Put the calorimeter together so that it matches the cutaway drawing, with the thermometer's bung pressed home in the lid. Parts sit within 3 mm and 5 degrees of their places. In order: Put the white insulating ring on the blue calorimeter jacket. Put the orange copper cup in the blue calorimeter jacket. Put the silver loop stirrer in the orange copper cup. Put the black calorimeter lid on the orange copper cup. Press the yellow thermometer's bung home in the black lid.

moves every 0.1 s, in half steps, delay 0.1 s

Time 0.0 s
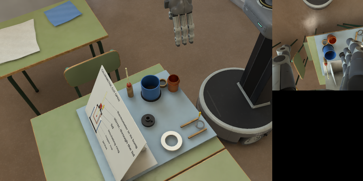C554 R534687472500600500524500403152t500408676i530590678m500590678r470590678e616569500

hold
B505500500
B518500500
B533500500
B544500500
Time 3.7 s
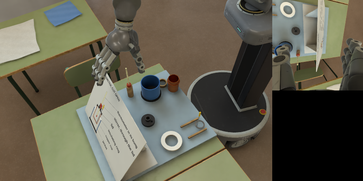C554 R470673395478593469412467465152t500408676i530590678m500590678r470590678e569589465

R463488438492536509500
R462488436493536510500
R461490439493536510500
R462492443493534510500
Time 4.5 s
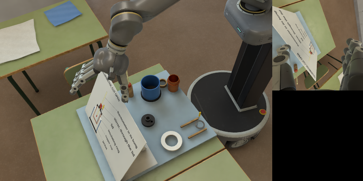C554 R456669374457587476410457508152t500408676i530590678m500590678r470590678e568604446

hold
hold
R536500495502508496500t500504500i500496500m500496500r500496500
R574500491504518492500t500512500i500488500m500488500r500488500
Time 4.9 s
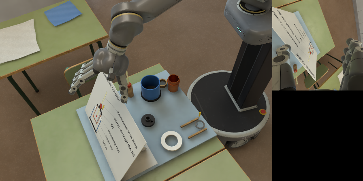C554 R457669374456587477410457508152t500408676i530590678m500590678r470590678e568604446

R600500489504524489500
R606510490506526488500t500510499i500490499m500490499r500490499
R601524491506528485500t500508499i500489499m500489499r500489499
R600536489505528484500t500507500i500489500m500489500r500489500
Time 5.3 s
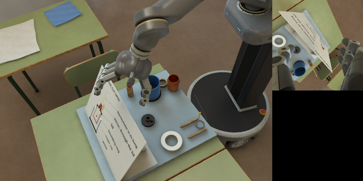C554 R481672372461592488410465526128t500422676i530574678m500574678r470574678e584595442

R597548489505526484500t500506500i500495500m500495500r500495500
R593558490505526484500t500507500i500496500m500496500r500496500
R584572489503528485500t500501500i500498500m500498500r500498500
R574580489503528485500t500504501i500494500m500494500r500494500
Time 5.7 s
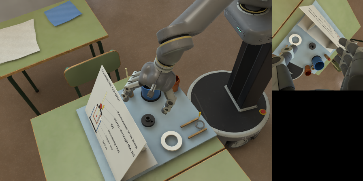C554 R501685370471596497414475544115t500429676i530567678m500567678r470567678e592595437

R562588493501526484500t500503499i500499500m500499500r500499500
R554596494499526483500t500504500i500498500m500498500r500498500e506534468
R544598494498526484500t500511501i500495501m500495501r500496501
R538602494499526486500t500501499i500501500m500501500r500501500
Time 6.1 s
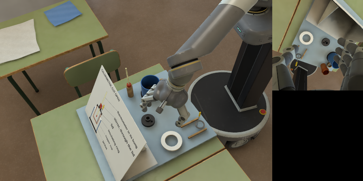C554 R514706368482598502422485561107t500433677i530563678m500563678r470564678e594603430

R530604497496526485500t500499499
R522606499496526485500
R516606501495526486500
R512604499493526488500
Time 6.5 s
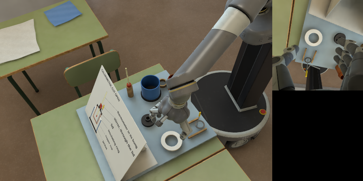C554 R519726368492600503433492574109t500433676i530565678m500565678r470565678e591611425

R506584501494520489500
R500558500495514494500
R498528501498508497500
R502508499
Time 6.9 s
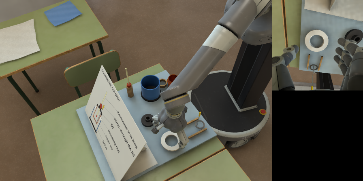C554 R520743368500600501445499583110t500432676i530565678m500565678r470565678e584622422

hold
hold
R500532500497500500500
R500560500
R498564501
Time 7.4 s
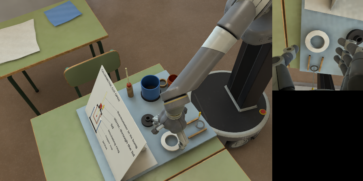C554 R520748368500600500445500583110t500432676i530565678m500565678r470565678e583626421

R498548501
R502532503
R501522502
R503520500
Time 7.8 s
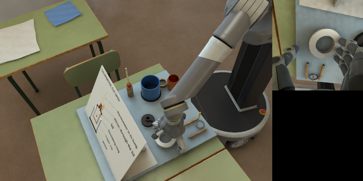C554 R520756368499600500445499583112t500432676i530567677m500567677r470565678e582630420

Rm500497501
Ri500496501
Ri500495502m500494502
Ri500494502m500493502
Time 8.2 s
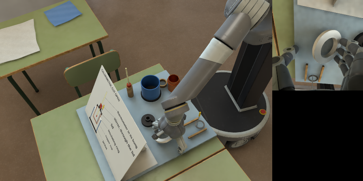C554 R519757368498600501445498583114t500432676i530569677m500570677r470565678e583631419

R506508498i500493502m500492502
R505502496i500492501m500491502
R505498496m500491502
R503498498i500493501
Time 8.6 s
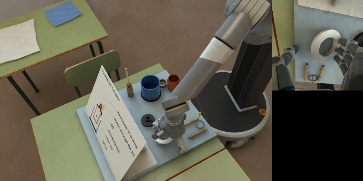C554 R520756368498600501445498583112t500432676i530567678m500568678r470565678e583630419

R503498500m500494501
R501498502i500497501
R501494502i500499500m500497500
R501490502i500501500m500499500
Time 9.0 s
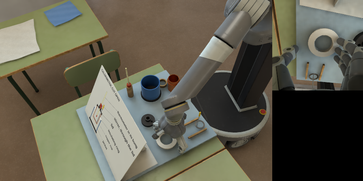C554 R520755368499600500445499583106t500432676i530561679m500561679r470565678e583629420

R491484504i500503500m500501500
R479478509499500498500i500504499m500504499
R471478512m500504499
R472486513m500504499
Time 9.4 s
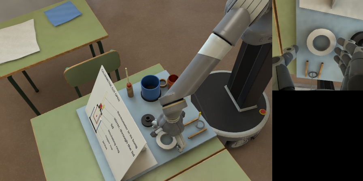C554 R517751369500600499445500583108t500432676i530564678m500563679r470565678e580627422

R480494510
Rm500501500
hold
hold
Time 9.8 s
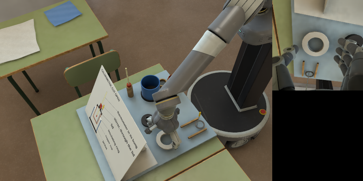C554 R514750370500600499445501583110t500432676i530565678m500565678r470565678e579627423

R503504498
R505510494
R505524494
R502536499
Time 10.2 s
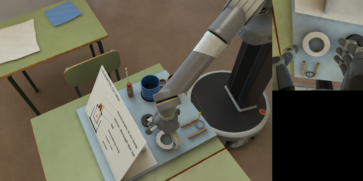C554 R514752369500600499445501583110t500432676i530565678m500566678r470565678e579629422

R500536503
R500524500
R502512499
hold
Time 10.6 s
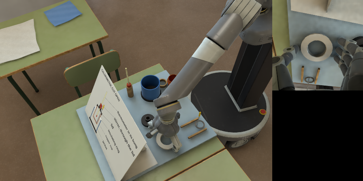C554 R515758369500600500445500583110t500432676i530565678m500566678r470565678e578633421

hold
R501502502t500505500i500495500m500496500r500495500
Rt500513500i500488500m500488500r500488500
R500502500500500500500t500512500i500487500m500488500r500487500
Ri500487500m500488500r500487500
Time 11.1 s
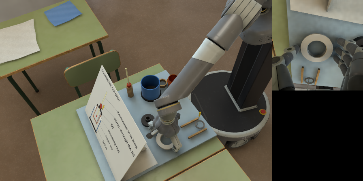C554 R515758370500600500445500583097t500439676i530558678m500560678r470559678e578633421

Rt500505500i500489500m500494500r500488500
Rt500498500i500501500m500497500r500500501
Rt500504500i500502500m500494500r500502500
Rt500510500i500501500m500492500r500501500
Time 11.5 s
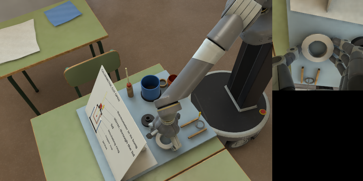C554 R515758369500600500445500583092t500441676i530550678m500556678r470550678e578633421

R501504502i500496500
Rt500514500i500490500m500487500r500494500
Rm500485499r500493500
Rt500514499
R501498502
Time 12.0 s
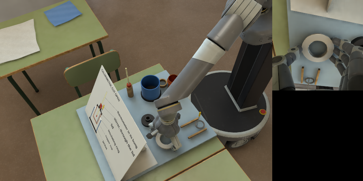C554 R515758370500600500445500583089t500444676i530548678m500556678r470549678e578633421

R500476503
R497450510
R489428536
R481422565
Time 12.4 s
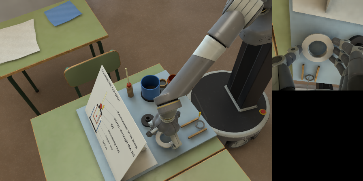C554 R514751371500600500444500583089t500443676i530548678m500555678r470548678e579625424

R477428583
R480438593
R480446596
R478452597
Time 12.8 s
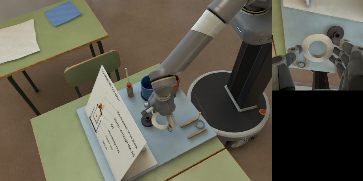C554 R510736389499600499444500583089t500443676i530548678m500555678r470548678e579608434

R477458598
R476462601502500496500
R476470604
R474478608
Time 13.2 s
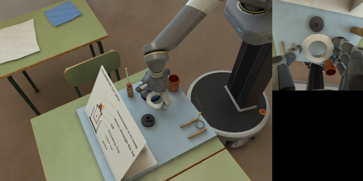C554 R505727411501600499444501583089t500443676i530548678m500555678r470548678e577598445

R474492605
R477508598
R483526571
R491536542
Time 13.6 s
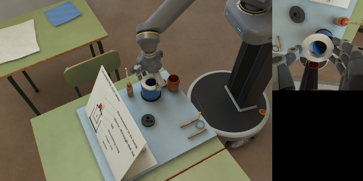C554 R499727433501600500444501583089t500443676i530548678m500555678r470548678e572595453

R498526517
hold
hold
hold
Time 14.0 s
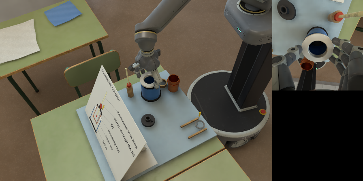C554 R499731437501600500444501583089t500443676i530548678m500555678r470548678e570596453

hold
R502504499501500502500
R503510498
R503514498
